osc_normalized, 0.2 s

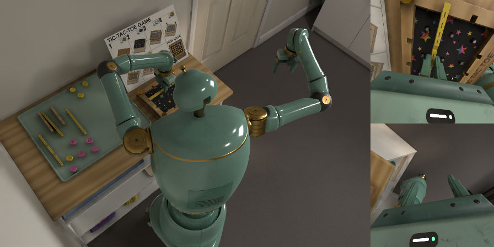R 405 -510 204, 0 0 -100, -17 -99 0, 75. L 514 53 59, 0 0 -100, -87 -50 0, 9. Base. Camera -499 257 1386, 50 -17 -85, -23 -97 5

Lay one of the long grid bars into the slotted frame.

[0.000, 0.000, 0.000, 0.000, 0.000, 0.000, -0.37, -0.009, 0.000, -0.004, 0.000, 0.000, 0.000, 0.88, 0.000, 0.000, 0.000]
